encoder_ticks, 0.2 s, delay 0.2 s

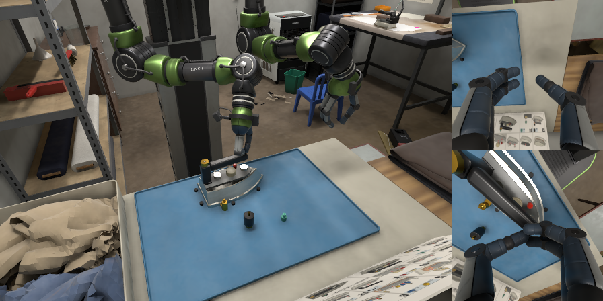R joints -52 0 95 -40 -92 -95, 377 39 931, 0 0 -100, -81 59 0, 0, tips 0 -7 127, 12 3 127, -12 3 128. L joints 7 -7 113 -38 -93 -112, 419 329 993, 0 0 -100, 15 99 0, 25, tips 0 22 145, 12 -21 147, -12 -21 146. Torso joints 793. Base. Camera 975 -219 1419, -76 26 -59, 36 93 -4
1461,2052,3127,1593,996,966,0,0,-7,127,12,3,127,-12,3,128,2126,1964,3339,1616,995,774,25,0,22,145,12,-21,147,-12,-21,146,793,0,0,2048

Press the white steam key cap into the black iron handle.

1457,2051,3131,1593,991,968,0,0,-2,125,12,2,128,-12,1,128,2126,1964,3340,1616,994,773,26,0,22,145,12,-21,147,-12,-20,146,793,0,0,2048
